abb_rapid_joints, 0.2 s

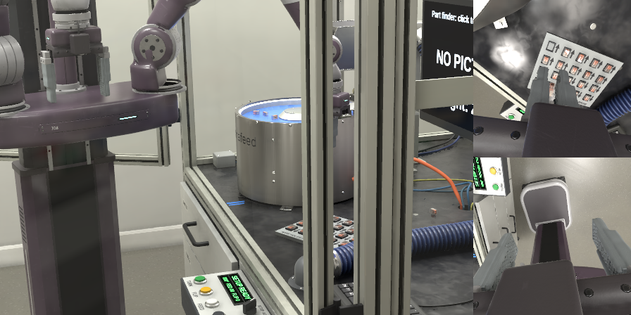R joints -19 -3 11 116 0 55 19, 337 -93 402, 0 0 -100, 0 -100 0, 94. L joints 57 31 26 92 0 31 59, 280 523 196, -1 -1 -100, 91 42 -1, 12. Torso joints 778. Base. Camera 1789 -535 673, -85 46 -27, 48 88 -4
T_ROB_R: MoveAbsJ [-19.0,-2.9,11.3,116.2,0.0,55.3,18.9], vmax, fine, tool0;
T_ROB_R: g_MoveTo 94.0;
T_ROB_L: MoveAbsJ [56.6,30.7,26.3,92.2,-0.3,31.4,58.7], vmax, fine, tool0;
T_ROB_L: g_MoveTo 11.9;
Set_torso [777.6];
Set_base [0.0,0.0,0.0];

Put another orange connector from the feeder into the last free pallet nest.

T_ROB_R: MoveAbsJ [-18.9,-2.9,11.3,116.2,0.0,55.3,18.9], vmax, fine, tool0;
T_ROB_L: MoveAbsJ [55.8,37.1,29.1,89.3,0.2,24.6,52.1], vmax, fine, tool0;
T_ROB_L: g_MoveTo 8.8;
